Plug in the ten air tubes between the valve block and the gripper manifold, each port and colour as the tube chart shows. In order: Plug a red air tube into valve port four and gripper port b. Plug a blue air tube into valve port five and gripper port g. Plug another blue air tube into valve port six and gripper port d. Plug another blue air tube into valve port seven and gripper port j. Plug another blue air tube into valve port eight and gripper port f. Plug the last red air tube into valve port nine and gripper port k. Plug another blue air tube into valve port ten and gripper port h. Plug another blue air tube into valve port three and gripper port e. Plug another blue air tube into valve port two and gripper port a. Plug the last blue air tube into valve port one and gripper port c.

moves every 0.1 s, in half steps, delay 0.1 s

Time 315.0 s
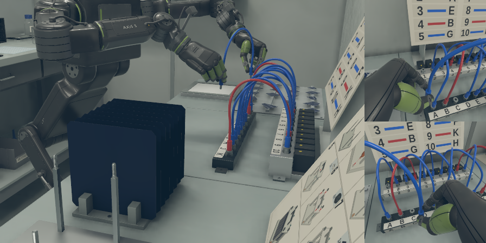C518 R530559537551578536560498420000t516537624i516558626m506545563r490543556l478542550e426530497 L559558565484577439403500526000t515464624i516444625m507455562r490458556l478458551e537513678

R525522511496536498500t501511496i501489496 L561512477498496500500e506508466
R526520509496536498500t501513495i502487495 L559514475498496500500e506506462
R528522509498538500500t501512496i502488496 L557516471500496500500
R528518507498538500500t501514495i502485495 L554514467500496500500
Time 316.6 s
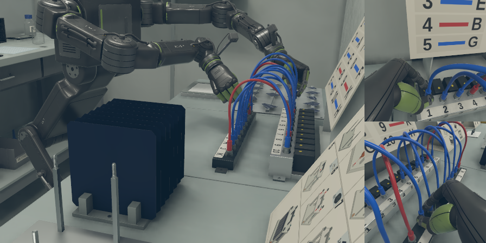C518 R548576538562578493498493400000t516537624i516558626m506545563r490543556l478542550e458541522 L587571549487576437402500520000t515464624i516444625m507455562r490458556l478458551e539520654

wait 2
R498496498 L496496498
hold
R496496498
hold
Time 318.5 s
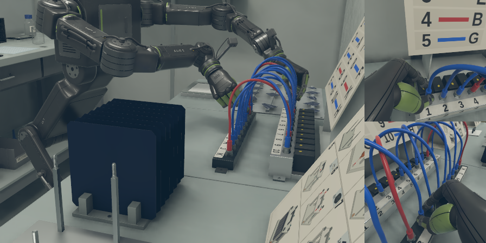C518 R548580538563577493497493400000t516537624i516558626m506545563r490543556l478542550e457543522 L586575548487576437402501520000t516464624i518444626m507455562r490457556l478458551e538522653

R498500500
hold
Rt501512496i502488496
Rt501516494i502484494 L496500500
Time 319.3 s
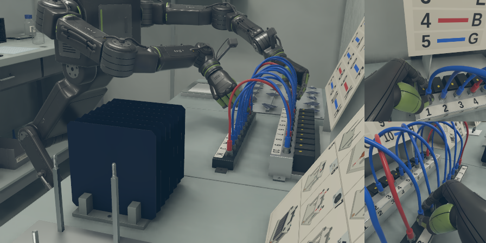C518 R548580538563578493498493400000t516538624i518558626m506545563r490543556l478542550e457543522 L586572548487577437402500520000t516464624i518444626m507455562r490457556l478458551e538521653

R498498498t501516494i499481493 L496490500
Rt503518493i503479492
Rt503516494i503482493
Rt503519493i504479492
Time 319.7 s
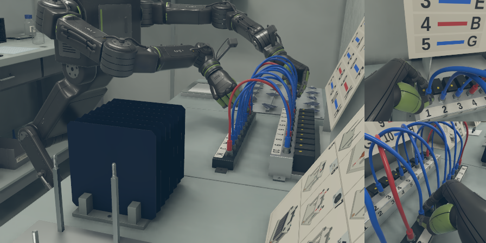C518 R548580538563577493497493400000t516538624i516558626m506545563r490543556l478542550e457543522 L586572548487577437402500520000t516464624i518444626m507455562r490457556l478458551e538520653

Rt503521491i504477490
Rt502522491i503476490
Rt501515494i499483493
Rt501509497i498488496
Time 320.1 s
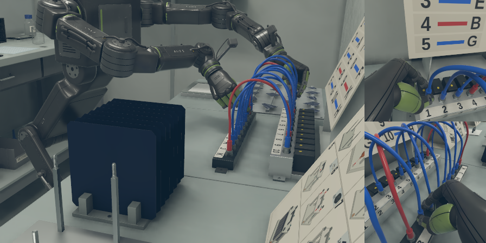C518 R548580538563577493498493400000t516538624i518558626m506545563r490543556l478542550e457543522 L586572548487577437402500520000t516464624i518444626m507455562r490457556l478458551e538520653

Rt502513495i500485494 L498500500t504483494
Rt503516494i503483493 L500504500502500498500
Rt503518493i504481492 L500508502504500498500
Ri503482493 L498510502
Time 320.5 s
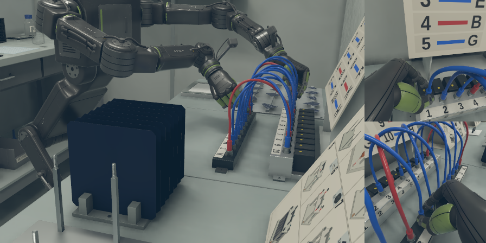C518 R548580538563577493497493400000t516537624i517558626m506545563r490543556l478542550e457543522 L587573548488578438402501520000t517464624i518444626m507455562r490457556l478458551e538521653

Rt501511496i500489496 L496510500
Rt501510497 L496508500
Rt502512496i502487496 L498506500
Rt502510497i502489497
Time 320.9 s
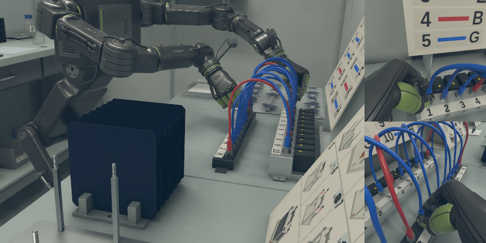C518 R548580538563577493497493400000t516537624i516558626m506545563r490543556l478542550e457543522 L587575548488578438402501520000t517464624i518444626m507455562r490457556l478458551e538522652

hold
Rt501511497
hold
Rt501511496i502487495 L496502502
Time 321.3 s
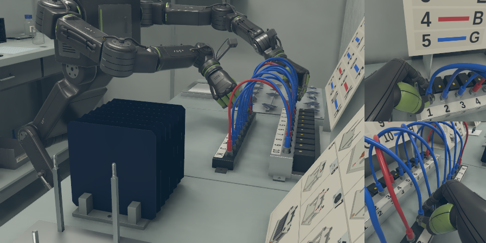C518 R548580538563577493497493400000t517537624i516558626m506545563r490543556l478542550e457543522 L587575548488578438402501520000t517464624i518444626m507455562r490457556l478458551e538522652

Rt501514495i502485494 L496496500
Rt501516494i502483493 L498490500e500490496
Rt501514495i502486495 L498484500
Rt501516494i503483494 L498482500
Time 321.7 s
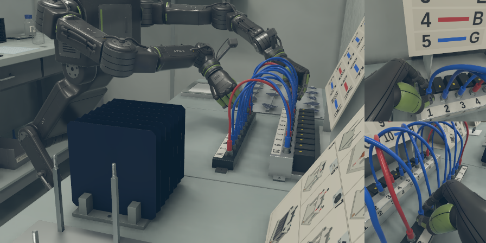C518 R548580538563577493497493400000t516537624i516558626m506545563r490543556l478542550e457543522 L587573548488578439402501520000t517464624i518444626m507455562r490457556l478458551e538520652

Rt501514495i502486495
Rt501513495
Rt501510496i502488496
Rt501511496
Rt501515495i503484494 L496498500
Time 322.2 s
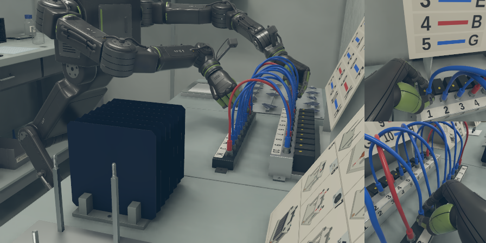C518 R548580538563577493497493400000t516537624i516558626m506545563r490543556l478542550e457543522 L587572548488578439402501520000t517464624i518444626m507455562r490457556l478458551e538520652

Rt501517494i503482493 L494502502498500494500
L492506502498500492500
Rt501512496i502487496 L494508502
Rt501515495i503484495 L494508500498500498500
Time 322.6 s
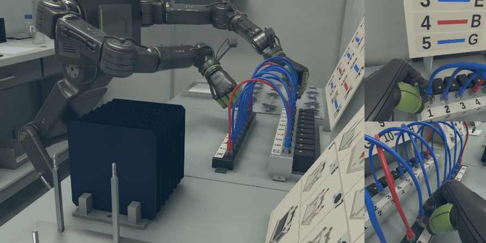C518 R548580538563577493497493400000t516537624i516558626m506545563r490543556l478542550e457543522 L587574549491578438402504520000t517464624i518444626m507455562r490457556l478458551e539521654

Rt500512496i502486495 L496508500
Rt501515495i503484494 L496506500
Rt501517494i503482493 L498502500
hold
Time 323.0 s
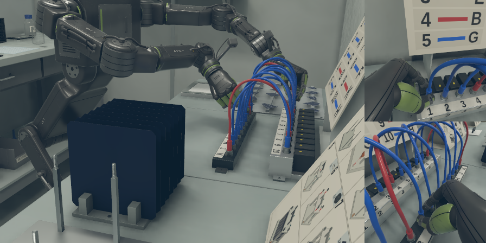C518 R548580538563577493497493400000t516537624i517558626m506545563r490543556l478542550e457543522 L586575549491577437402505520000t518464624i518444626m507455562r490457556l478458551e539522654

Rt501510496i501489496
hold
Rt501514495i502485494l500500501 Lt502477490i503524488m500500501r500500501
Rt501517494i502483493 Lt504467483i506534480
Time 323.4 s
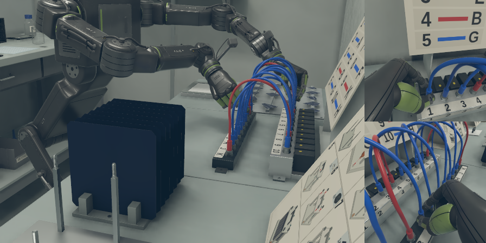C518 R548580538563577493497493400000t516537624i516557626m506545563r490543556l478542551e457543522 L586575549491577437402505520000t518464624i517444626m507455563r490457556l478458551e539522654

R498500500 L496502500t503466483
R498504500t502519493i503482493 L496506500r500499500
R498508500t502522491i504478491 L496508500
R498512500t503526489i505475488 L496512500
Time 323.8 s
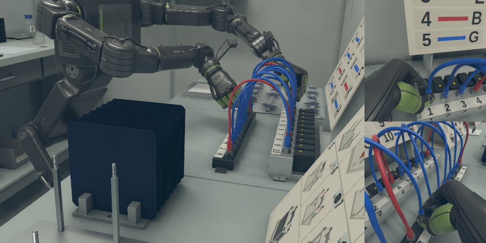C518 R548580538563577493497493400000t516537624i516557626m506545563r490543556l478542551e457543523 L586576549491577437402505520000t518464624i516444625m507455563r490457556l478458551e538523654

R498512500t503528487i506471486 L496514500
R498512500t503531485i506468483 L496516502
R498512500t504534482i507465481
hold
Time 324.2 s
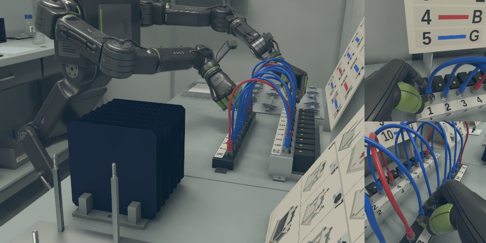C518 R548581538563577493497493400000t516538624i516557626m506545563r490543556l478542551e457544523 L586576549491577437402506520000t518463624i516444625m507455563r490457556l478458551e538524654

hold
Ri507465480 L496512500
R498512500 L496514498
R498516502 L496518500
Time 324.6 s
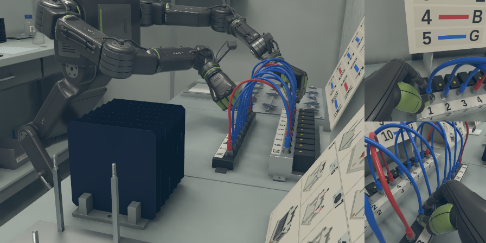C518 R548582538564577493497493400000t517539623i516558626m506545563r490543556l478542551e457544523 L586577548491577436402506520000t518463624i516444625m507455563r490457556l478458551e538524653

R498520502 L494524500t501466483i507534480m500500499
R498524502 L496528502
R498528502 L496532502
R498530502t502532483 L496532500
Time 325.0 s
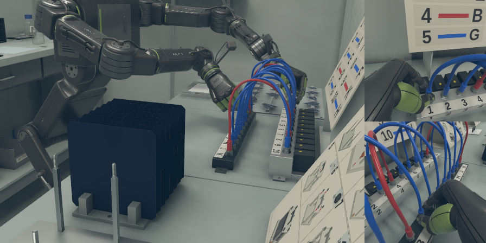C518 R548583538564577492497493400000t517539623i516558626m506545563r490543556l478542551e457545523 L586578549492576436402506520000t518463624i517444625m507455562r490457556l478458551e538525653

R498524502 L496528502e500506494
R498520500 L496526500e500502492
R498514500 L496520500
R500510500 L496514500
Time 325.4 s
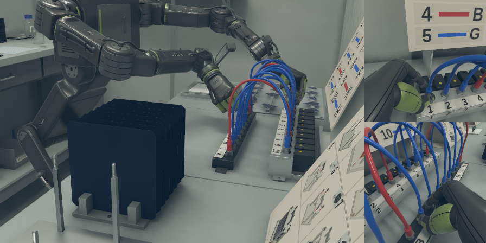C518 R548583538564577492497493400000t518539623i516558626m506545563r490543556l478542551e457545523 L586578549491576436402506520000t518463624i517444626m507455562r490457556l478458551e538524653

R500506500 L496510500
hold
R498506500
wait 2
R498502500 L496506500
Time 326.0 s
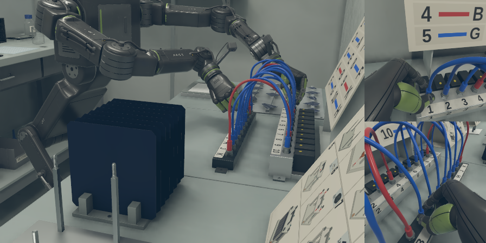C518 R548583538563577493497493400000t517539623i516558626m506545563r490543556l478542551e457545523 L586578549491577437402506520000t518463624i517444626m507455562r490457556l478458551e538524653

R498498500e502492500 L496500500
R498494500500500500500 L496496500t503466482
R498492500 L496492500
R496492500t503526488i506470485l500500499
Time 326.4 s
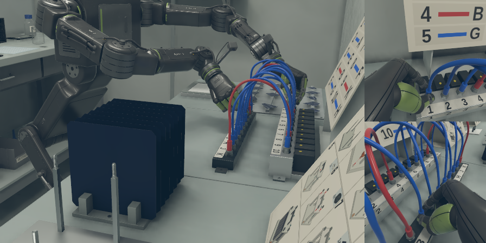C518 R548583538563577493497493400000t516539623i516558626m506545563r490543556l478542551e457544523 L586578548491577437402505520000t517464624i516444625m507455562r490457556l478458551e538523653

R496492500t502519493i504478491m500501499r500501499 L496492500
hold
Rt503523490i505475489l501500500
Rt503519493i504480492 Lt502473488i505526487
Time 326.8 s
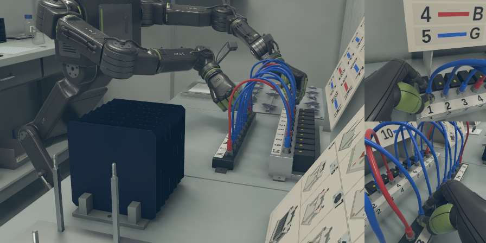C518 R548582538563577493497493400000t516538624i516558626m506546562r490544555l478542550e457544523 L586578548491577437402505520000t517464624i516444625m507455562r490457556l478458551e538523653

Rt501507498i501493498l500500501 Lt501490497i502509497
R496496500t500499500i499501500l499500500 L496494502t500501500i500499500
R494496500t500497500i498503500 L496496504t501503500i500497500
R486496501t500495499i498504499 L498496508t500505499i499496499
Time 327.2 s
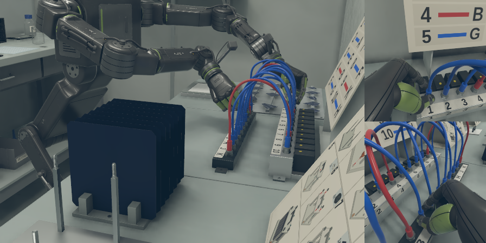C518 R548582538563577493497493400002t516536624i516560626m506546562r490544555l477542550e457544523 L586577549491577437402505520003t517466624i516442626m507455562r490457556l478458551e538523654

R470490501500496502500t500494500i499505499m500501503r500500503l501500501 L501492524502500500500t499505499i499494499m500501505r500502503l500502503
R456480502498490504500t499496500i499503499m500499504r500498504l501499503 L502482540504502500500t498503500i499495500m500501504r500501503l500501503
R446460501496482508500i500501500m500498506r500498505l501498504 L501460552508504498500i499498500m500501507r500502506l501502506
R440444497495474512500m500498508r500497507l501498506e459460446 L495442556512506497500m500500504r500501504l501501504
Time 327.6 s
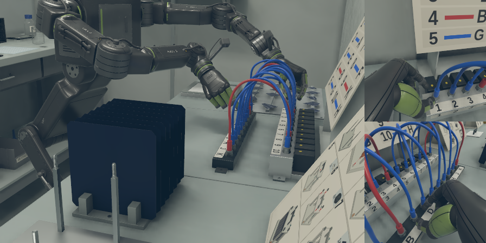C518 R538576539560580497508491401008t515531624i515564625m507544567r490542560l478540554e452542516 L587571558491580440403505522009t515470624i515436625m507456568r490459561l478460556e539519661

R439440481495468514500i500499500l501499503e445450437 L472436547514506497500t500499500m499499504l500500503e498444542
R438448461495466516500m500501503r500499504e427452434 L448440535516508497500t500499500m499499503r500500502l500500502e494448536
R439454445493464514500m500500502r500500502l500500502e413456436 L425444520518508497500r500500502l501501502e493456528
R441460437493464514500e403460443 L411452512518508497500m500500502r500500502l501501502e491460522
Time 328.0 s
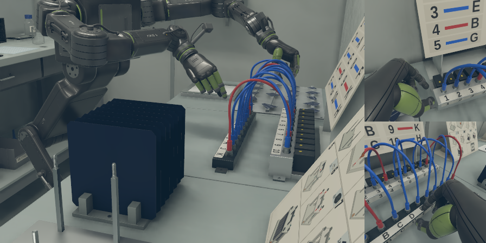C518 R527567532552585506530488405008t515530624i515563625m507544572r490540565l478540557e437532502 L578561565490586449404505527008t515469624i515437625m506455572r490459564l478461558e538509670

R443460431495464516500e397460451 L402454511516508495500r500500502e491458512
R443462433495466516500m500500501l501500501e398464461 L401462513516508497500
R443460433493466514500e400462471 L398470511518508497500m500501501r500501501
R443460433493464514500 L397476513518508497500
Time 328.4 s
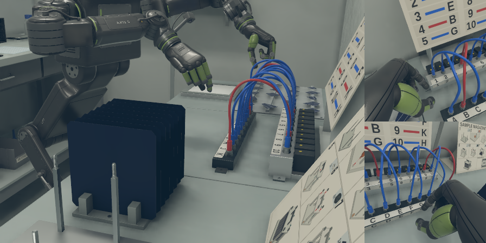C518 R512558516537592514558489419008t515530624i515563625m507544574r490540566l479540559e414523493 L554552569490592462406504533008t515469624i515437625m506456573r490460566l479461559e536500673

R443462435493464516500l500499501 L397480513516508497500m500501501
R443460433493464516500 L396478511516508497500m500500501e491460480
R445462435493464514500 L396480511518508497500e491456470
R445460435493466514500 L397478513518506497500e488456467
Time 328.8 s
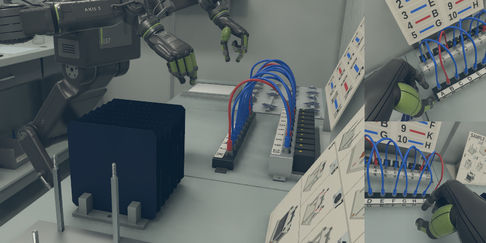C518 R501551503524596517576492436008t515530624i515563625m507544574r490540566l479539560e397518492 L535548571491596472408503538007t515469624i515437625m506457574r490460566l479461559e534492670

R443464437493466516500 L399480513516506497500e484458463
R447466443495468514500 L407480513514508497500e482458461
R460472458495474510500 L426484510512506497500
R475480473496482506500 L452490508508504500500
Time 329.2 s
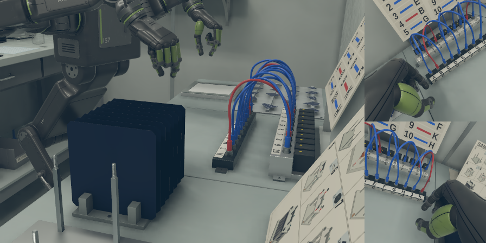C518 R490544490511598517589498455008t515530624i515563625m507544574r490540566l478539560e388515493 L516545574493598483409501542008t515469624i515437625m506456574r490460566l479461559e530483662

R489492489498492504500 L476496505
R498496498498498502500
hold
hold
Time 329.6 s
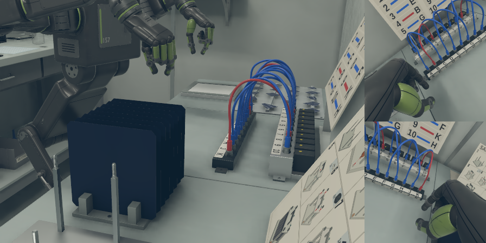C518 R488543488508598516591499458008t515530624i515563625m507544574r490540566l478539560e388515493 L513544575492599485410500543008t515469624i515437625m506456574r490460566l479461559e530482661

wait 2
R500498504 L500498504
R500498506
hold
L500498504
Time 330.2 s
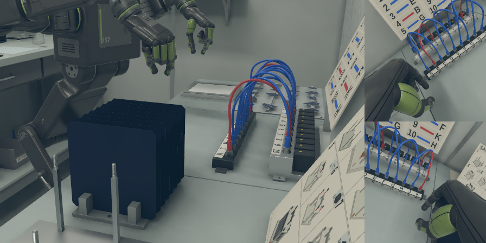C518 R488543489508598516591499458008t515530624i515563625m507544574r490540566l478539560e388515493 L513544575492598484410500543008t515469624i515437625m506456574r490460566l479461559e530483661

hold
hold
hold
hold
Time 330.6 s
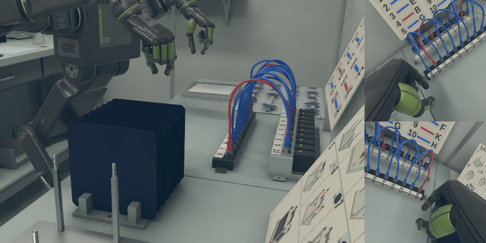C518 R488543489508598516591499458008t515530624i515563625m507544574r490540566l478539560e388515493 L513544575492598484410500543008t515469624i515437625m506456574r490460566l479461559e530483661

hold
hold
hold
hold
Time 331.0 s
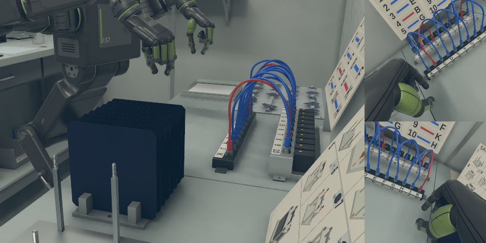C518 R488543489508598516591499458008t515530624i515563625m507544574r490540566l478539560e388515493 L513544575492598484410500543008t515469624i515437625m506456574r490460566l479461559e530483661

done
